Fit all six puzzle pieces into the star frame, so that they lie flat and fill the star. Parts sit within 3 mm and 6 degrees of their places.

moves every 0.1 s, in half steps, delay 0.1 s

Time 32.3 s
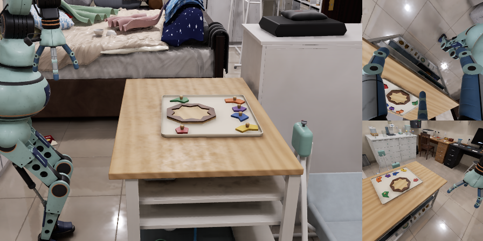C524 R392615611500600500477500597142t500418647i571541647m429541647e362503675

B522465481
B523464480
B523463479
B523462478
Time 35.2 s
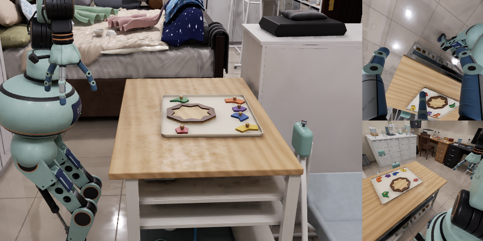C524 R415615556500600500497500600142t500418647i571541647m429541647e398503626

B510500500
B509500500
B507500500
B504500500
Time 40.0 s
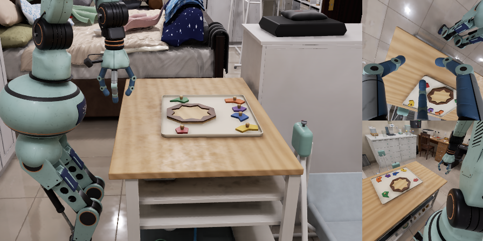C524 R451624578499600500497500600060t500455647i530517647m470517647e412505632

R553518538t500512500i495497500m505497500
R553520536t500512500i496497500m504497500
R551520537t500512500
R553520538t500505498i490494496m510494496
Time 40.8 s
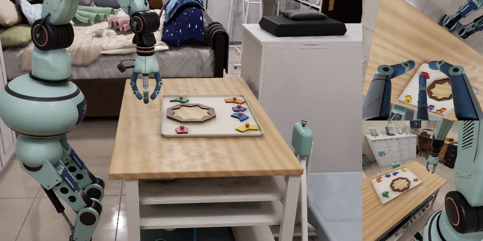C524 R474633595500600500497500600035t500474646i522513647m478513647e424510633

R551524537
R551524537
R551526537
R550528535
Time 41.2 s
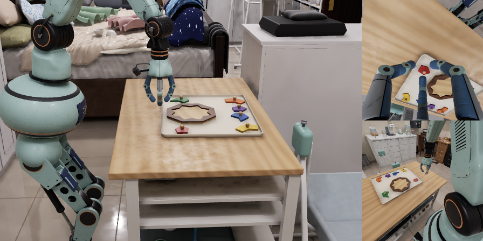C524 R485639603500600500497500600036t500474646i522513647m478513647e432515634

R550532535
R548534535
R546534534
R542534528
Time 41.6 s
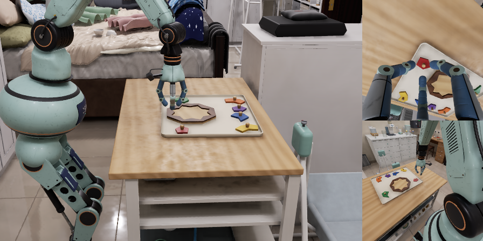C524 R495646610500600500497500600036t500474646i522513647m478513647e440521635

R536532526
R528530520
R522526513
R515520509
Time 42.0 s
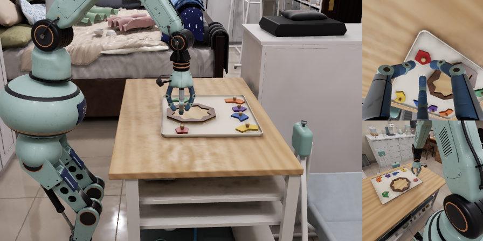C524 R502652614500600500497500600036t500474646i522513647m478513647e446526636

R508514506
R503508503
hold
R500500500
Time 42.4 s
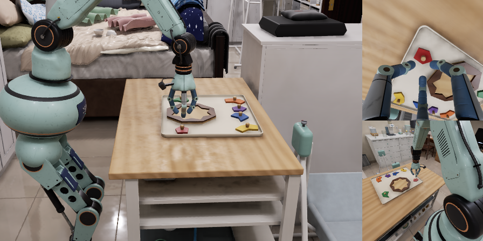C524 R503654615500600500497500600036t500474646i522513647m478513647e448528636

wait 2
R500506500
R500512500
R500520500
R499524502
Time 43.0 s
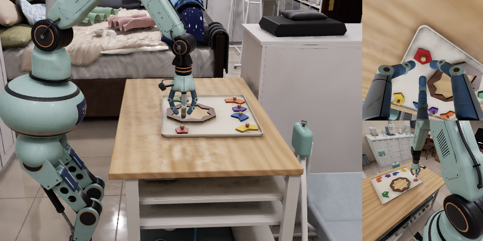C524 R503656615500600500497500600036t500474646i522513647m478513647e449529635

R499526502
R498528500
R498528500
R500526500
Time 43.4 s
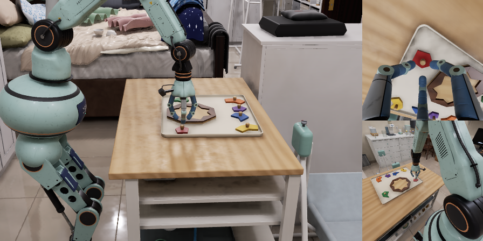C524 R502662616500600500497500600036t500474646i522513647m478513647e451532635

R500526502
R499526502
R498522500
R498516499
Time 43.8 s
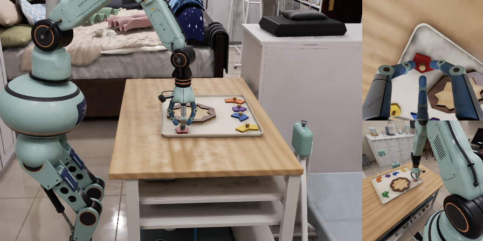C524 R502667616500600500497500600036t500474646i522513647m478513647e454536634

R500508500
R500502500
R500502500
hold
Rt500505500i495497500m505497500
hold
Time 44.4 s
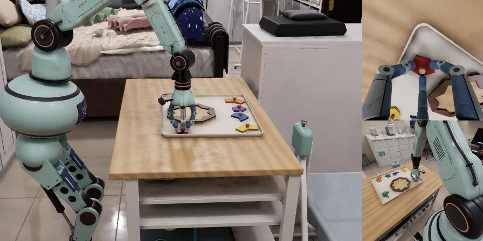C524 R502669616500600500497500600035t500474646i522513647m478513647e454536634

Rt500505500
Rt500505500i495497500m505497500
Rt500505500i495497500m505497500
Rt500505500i495497500m505497500
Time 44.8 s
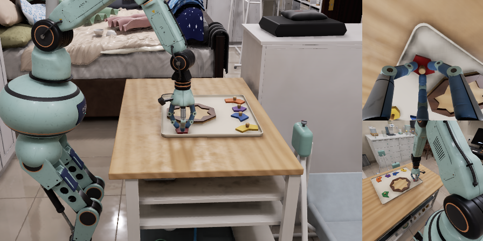C524 R502669616500600500497500600023t500481647i517510647m483510647e454536634

Rt500505500i495497500m505497500
Rt500505500i495497500m505497500
Rt500500499i495497500m505497500
Rt500499500i499499500m505497500
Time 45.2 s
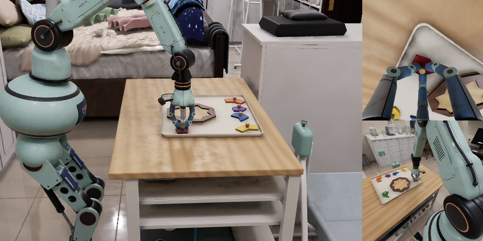C524 R502669616500600500497500600012t500485647i512507647m488507647e454536634

Rt500506497i494496496m506496496
Rt500512495i488493492m512494492
Rt500516493i482491489m516491489
Rt500514493m515491490
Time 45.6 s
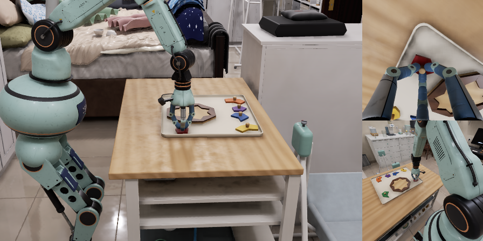C524 R502669616500600500497500600009t500486646i511506646m490506646e454536634

hold
Ri484490490
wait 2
R500498500
R500496500
R500492500
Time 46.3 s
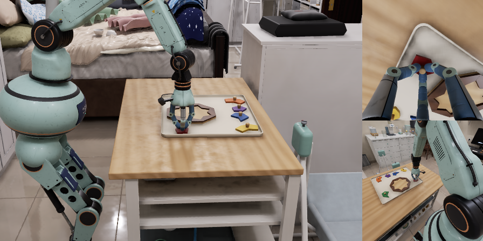C524 R502669616500600500497500600009t500487646i511507646m490506646e454536634

R500488502
R503486503
R503484505500502500500
R506482507500510500500
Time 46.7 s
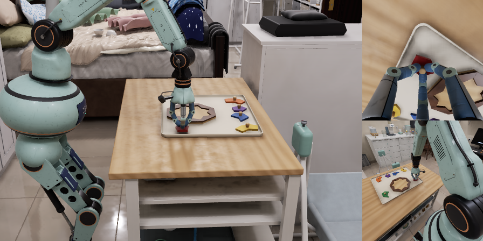C524 R503666616500600500497500600009t500487646i511507646m490506646e453534635

R506480509500520500500
R507480513500528500500
R508482516500532500500
R511484518500534500500
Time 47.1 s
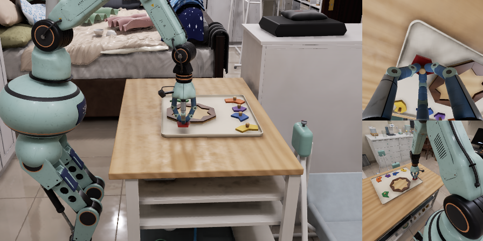C524 R504662619500600500514500599009t500487646i511507646m490506646e452532637

R513484517500534500500
R513486519500534500500
R514488521500534500500
R514488521500534500500
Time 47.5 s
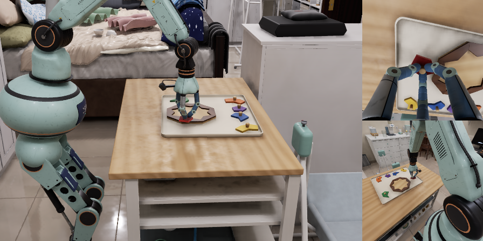C524 R507659623500600500538500592009t500487646i511507646m490506646e451531639

R512490522502532500500
R512492522502532500500t500512494i484489490m515490490
R514494521500534500500
R514494521500534500500
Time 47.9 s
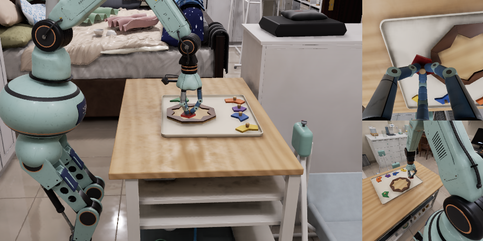C524 R509657627500600500560500580009t500487646i511506646m490506646e452531642

R514496523500534500500
R512496524500534500500
R512496524500532500500
R514498523502532500500
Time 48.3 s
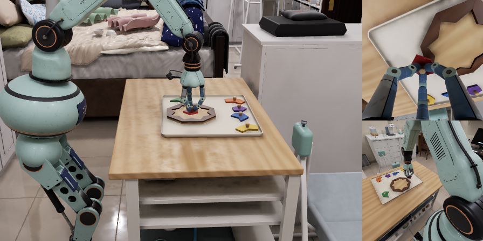C524 R512656632500600500579500562009t500487646i511506646m490506646e452531644

R514500523502534500500
R514500523500534500500
R514500523500534500500
R514500523500534500500
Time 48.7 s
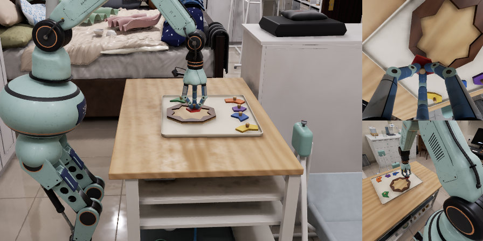C524 R515656638500600500592500540009t500487646i511506646m490506646e454532647

R514502523500534500500
R512502524500532500500
R514504523500532500500
R514504521500534500500
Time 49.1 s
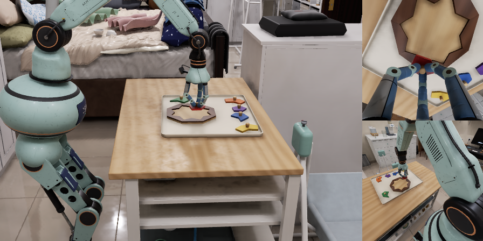C524 R518656643500600500599500516009t500487646i511506646m490506646e455534649

R514506521502534500500
R514508521502534500500
R512510522500534500500i485488490m514489490
R512510522500532500500
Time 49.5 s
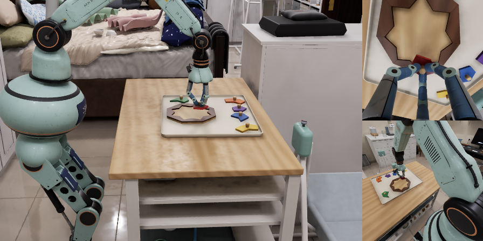C524 R521657647500600500600500490009t500487646i511506646m490506646e457537651

R511510520500532500500
R511514518500532500500
R510516516500530498500
R507516513500524498500
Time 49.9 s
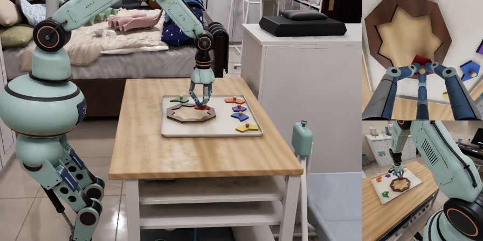C524 R524660652500600500594500466009t500486646i511506646m490505646e459540653

R504514509500516500500
R503514505
R503512503500502500500
R502508501
